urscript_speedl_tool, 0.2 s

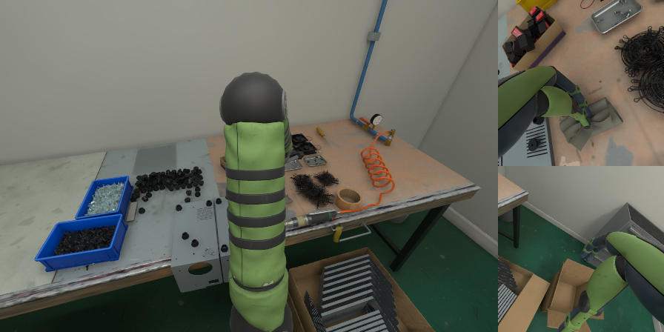R 557 338 110, 0 100 0, 96 0 27, 118, tips 15 -28 141, 23 110 144, 6 110 144. L 108 627 635, 12 94 -32, 33 -35 -88, 0, tips 14 -32 146, 23 -46 144, 6 -46 143. Camera 1413, 0 60 80, 100 0 0

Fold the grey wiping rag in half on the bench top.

speedl(in_tool([0.000, 0.000, 0.000, 0.00, 0.00, 0.00]), a=5) # right
rq_move(0) # right
set_thumb([0.000, 0.000, 0.000]) # right
set_index([0.000, 0.000, 0.000]) # right
set_middle([0.000, 0.000, 0.000]) # right
speedl(in_tool([0.000, 0.000, 0.000, 0.00, 0.00, 0.00]), a=5) # left
rq_move(202) # left
set_thumb([-0.002, 0.061, -0.002]) # left
set_index([0.001, -0.067, 0.002]) # left
set_middle([0.000, -0.054, 0.001]) # left
